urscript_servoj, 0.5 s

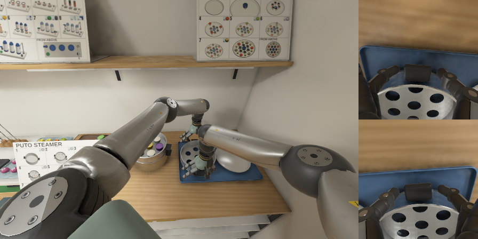R joints 94 -21 -117 61 -66 16 47, 497 166 56, 0 0 -100, -62 78 0, 67, tips 0 -43 145, 23 102 129, 0 41 147, -23 102 129. L joints 92 18 -130 40 -64 31 -114, 697 322 56, 0 0 -100, 62 -78 0, 65, tips 0 42 145, 23 -101 131, 0 -41 146, -23 -102 129. Torso joints 800. Base. Head 36 35. Camera 128 54 683, 66 47 -58, 58 -81 0
servoj([1.6451, -0.3643, -2.0372, 1.0720, -1.1574, 0.2874, 0.8117]) # right
rq_move(120) # right
set_thumb([0.000, -0.043, 0.145]) # right
set_index([0.023, 0.102, 0.129]) # right
set_middle([0.000, 0.041, 0.147]) # right
set_ring([-0.023, 0.102, 0.129]) # right
servoj([1.6125, 0.3212, -2.2732, 0.6907, -1.1135, 0.5390, -1.9856]) # left
rq_move(123) # left
set_thumb([0.000, 0.042, 0.145]) # left
set_index([0.023, -0.101, 0.131]) # left
set_middle([0.000, -0.041, 0.146]) # left
set_ring([-0.023, -0.102, 0.129]) # left
set_torso([0.800])
set_base([0.000, 0.000, 0.0000])
set_head([0.6212, 0.6185])

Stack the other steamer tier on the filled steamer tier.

servoj([1.6454, -0.3634, -2.0368, 1.0729, -1.1573, 0.2873, 0.8117]) # right
rq_move(143) # right
set_thumb([0.000, -0.037, 0.145]) # right
set_index([0.023, 0.102, 0.130]) # right
set_middle([0.000, 0.035, 0.147]) # right
set_ring([-0.023, 0.102, 0.130]) # right
servoj([1.6128, 0.3232, -2.2717, 0.6939, -1.1134, 0.5366, -1.9841]) # left
rq_move(146) # left
set_thumb([0.000, 0.036, 0.145]) # left
set_index([0.023, -0.103, 0.129]) # left
set_middle([0.000, -0.034, 0.146]) # left
set_base([0.000, 0.000, 0.0002])
set_head([0.6191, 0.6190])
